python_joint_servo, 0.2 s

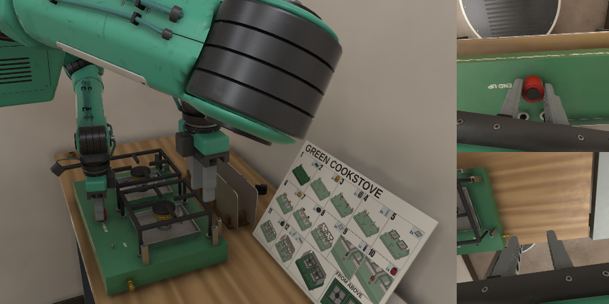R joints 79 71 -109 142 -115 75 -105, 332 -283 321, 0 0 -100, -1 -100 0, 40. L joints 38 32 -109 118 28 -78 -94, 217 99 82, -1 1 -100, 27 96 1, 29. Torso joints 926. Base. Camera 32 -901 717, 45 79 -42, 87 -48 3
right.servo_j([1.384, 1.233, -1.894, 2.470, -2.016, 1.317, -1.831])
right.gripper.move(0.040)
left.servo_j([0.668, 0.565, -1.905, 2.061, 0.488, -1.362, -1.645])
left.gripper.move(0.029)
torso.move(0.926)
base.move(0.000, 0.000, 0.000)

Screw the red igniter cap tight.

left.servo_j([0.702, 0.555, -1.945, 2.064, 0.498, -1.350, -1.745])
left.gripper.move(0.023)
